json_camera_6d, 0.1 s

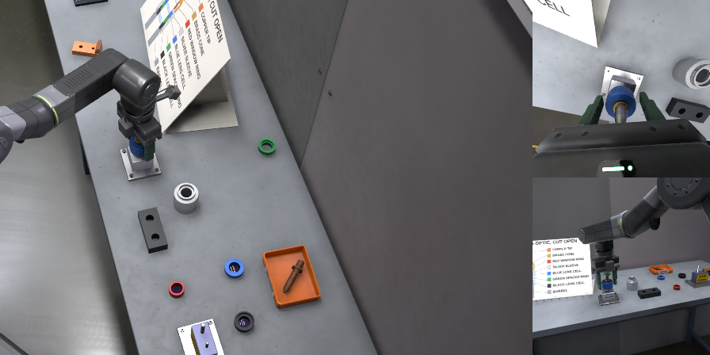R -293 -76 1797, -12 53 84, 62 70 -36, 64. Camera 1582, 12 -53 -84
{"arm": {"position": [-0.293, -0.076, 1.797], "rotation": [0.776, -0.477, 0.413, 0.620, 0.698, -0.359], "gripper": 0.064}}

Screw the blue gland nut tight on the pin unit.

{"arm": {"position": [-0.293, -0.076, 1.796], "rotation": [0.776, -0.479, 0.410, 0.621, 0.697, -0.359], "gripper": 0.024}}
